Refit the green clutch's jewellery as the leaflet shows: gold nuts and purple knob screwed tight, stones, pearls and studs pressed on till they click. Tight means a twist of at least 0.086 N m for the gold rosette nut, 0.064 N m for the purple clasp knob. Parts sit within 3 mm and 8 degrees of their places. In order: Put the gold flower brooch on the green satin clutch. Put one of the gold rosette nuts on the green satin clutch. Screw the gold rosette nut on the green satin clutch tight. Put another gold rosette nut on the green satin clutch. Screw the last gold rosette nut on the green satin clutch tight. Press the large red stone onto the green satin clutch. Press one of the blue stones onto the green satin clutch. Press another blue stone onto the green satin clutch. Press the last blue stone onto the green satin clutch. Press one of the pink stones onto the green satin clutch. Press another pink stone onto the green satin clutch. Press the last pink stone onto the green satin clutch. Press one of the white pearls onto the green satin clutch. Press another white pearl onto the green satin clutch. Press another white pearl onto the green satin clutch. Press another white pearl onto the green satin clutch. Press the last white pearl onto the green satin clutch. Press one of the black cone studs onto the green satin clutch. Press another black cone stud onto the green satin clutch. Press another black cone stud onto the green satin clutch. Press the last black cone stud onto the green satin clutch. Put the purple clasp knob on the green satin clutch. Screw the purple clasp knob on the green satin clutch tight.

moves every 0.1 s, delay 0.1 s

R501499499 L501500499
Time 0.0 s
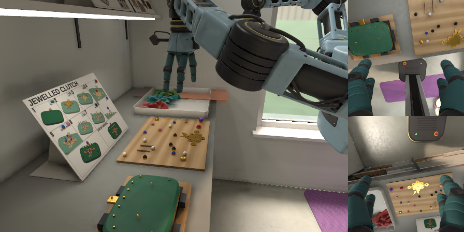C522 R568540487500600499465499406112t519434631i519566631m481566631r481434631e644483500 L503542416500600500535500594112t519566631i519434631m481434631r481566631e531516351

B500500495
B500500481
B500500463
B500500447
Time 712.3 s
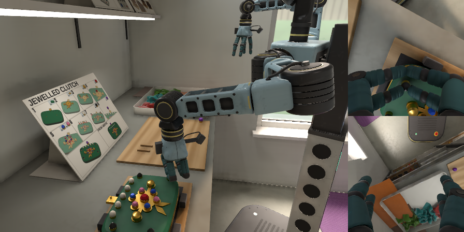C522 R588540577500600499438499422112t519434631i519566631m481566631r481434631e664483566 L499608395506600502525500403000t519506608i519494608m481489610r481510610e566534368

hold
hold
Lm500505497
hold
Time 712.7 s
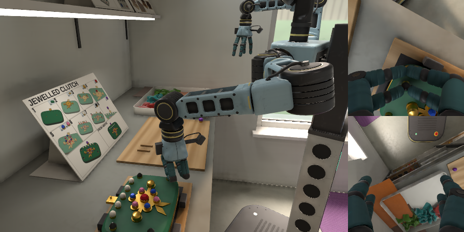C522 R588540577500600499438499422112t519434631i519566631m481566631r481434631e664483566 L499608395506600502525500403000t519506608i519494608m481490609r481510610e566534368

hold
hold
L501500500
L500500500
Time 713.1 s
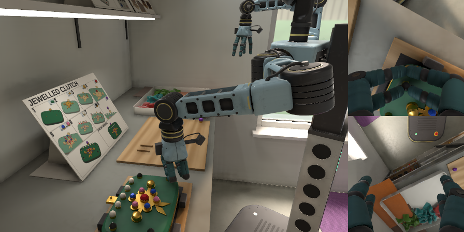C522 R588540577500600499438499422112t519434631i519566631m481566631r481434631e664483566 L499608395506600502525500403000t519506608i519494608m481490609r481510610e566534368

hold
hold
hold
hold
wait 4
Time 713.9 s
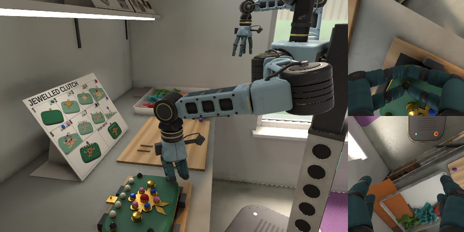C522 R588540577500600499438499422112t519434631i519566631m481566631r481434631e664483566 L499608395506600502525500403000t519506608i519494608m481490609r481510610e565534368

L501501500t500498499i500503498m500506497r500494496
L501503500t500497498i500504497m500506496r500493495
L501504500
L501505500
L501505500
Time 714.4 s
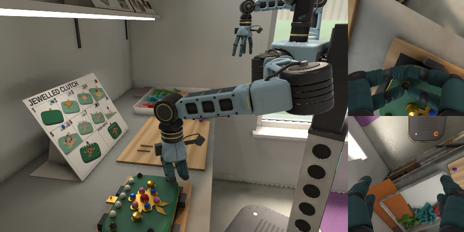C522 R589540577500600499438499422112t519434631i519566631m481566631r481434631e664483566 L499609395506600502525500403000t519506608i519494608m481490609r481510609e565534368

L501505500r500493496
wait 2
L501502500t500498499r500494497
L501500500i500503498m500505498
L501498500t500499499i500502498r500495498
L502496500i500502499m500504498
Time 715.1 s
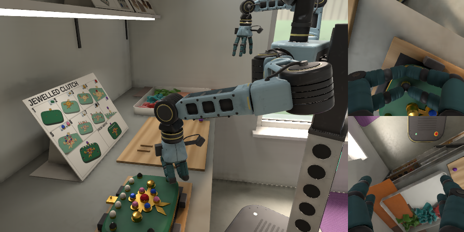C522 R589540578500600499438499422112t519434631i519566631m481566631r481434631e664483566 L499609395505600502525500403000t519506608i519494608m481490608r481511609e565534368

L502494500m500504498r500496498
L502493500t500499500i500502499m500504498
hold
Lr500498499
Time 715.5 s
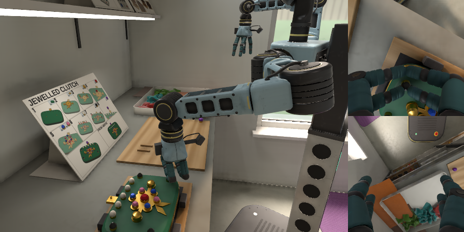C522 R588540577500600499438499422112t519434631i519566631m481566631r481434631e664483566 L499608395506600502525500403000t519506608i519494608m481491608r481509608e566533368

Lm500501500
Lr500499500
hold
Li500502499
L501497500t500500499i500500499m500499500r500501500
L500494500t500506500i500494500m500494501r500506501
L501489502t500512500i500487500m500488501r500512501
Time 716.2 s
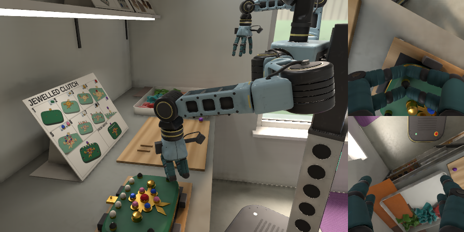C522 R588540577500600499438499422112t519434631i519566631m481566631r481434631e664483566 L499607395506600502525500403000t519506609i519493609m481493608r481507608e566533368

L502485506t500514501i500486501m500487501r500513501e502502500
L503484515500501500500
L504485526500504500500
L505486539500509499500
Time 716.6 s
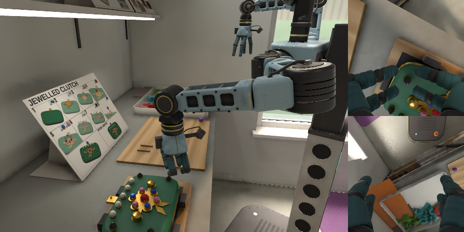C522 R588540577500600499438499422112t519434631i519566631m481566631r481434631e664483566 L499603396506600502525500403023t519520609i519480609m481480609r481519609e566533368

L507489551501515497500m500499500r500501500
L509491559501519496500e467504505
L510495562501522496500e462506507
L511497562501523496500e458506510
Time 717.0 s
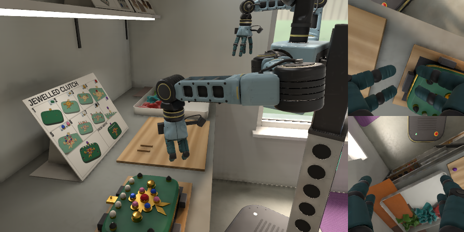C522 R588540577500600500438499422112t519434631i519566631m481566631r481434631e664483566 L501599411508600501511500401027t519522609i519478609m481478609r481522609e560533368

L512499561500523496500e453506514
L513500562500523496500
L513500564500523496500
L514501565500523496500
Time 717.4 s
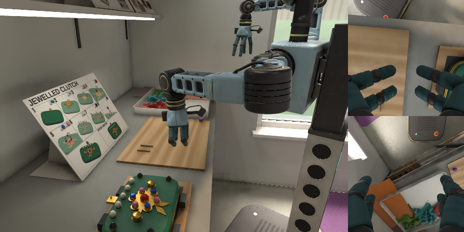C522 R588540577500600500438499422112t519434631i519566631m481566631r481434631e664483566 L505599431513599498486500401027t519522609i519478609m481478609r481522609e545535372

L515501565500523496500
L517502564499523496500
L517503564499523496500
L517505563499523496500
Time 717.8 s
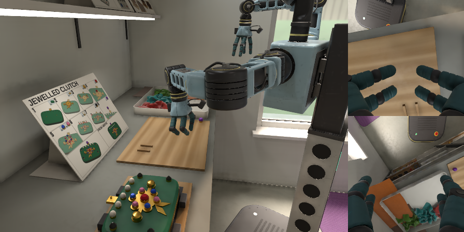C522 R588540578500600500438499422112t519434631i519566631m481566631r481434631e664483566 L509599452516598493461500408027t519522609i519478609m481478609r481522609e526537384

L519505562499523496500
L520504561499523496500
L521503560498523497500
L521503560498523497500e474507572
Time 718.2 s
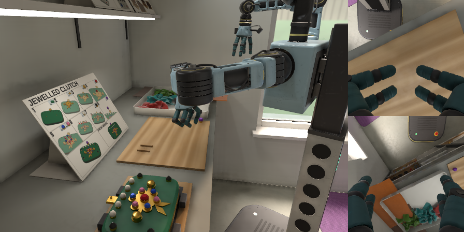C522 R588540578500600500438499422112t519434631i519566631m481566631r481434631e664483566 L515601472518597486438500421027t519522609i519478609m481478609r481522609e511541403

L521504560498523498500
L521505561498524498500
L522507561498523498500
L523508561498523498500
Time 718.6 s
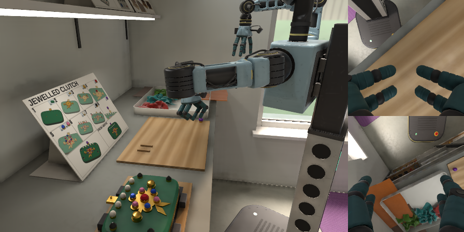C522 R588540578500600500438499422112t519434631i519566631m481566631r481434631e664483566 L521602491517596478420500440027t519522609i519478609m481478609r481522609e503544428

L524510561498523498500
L523512556498522499500
L522514549498519499500
L518515538499514500500
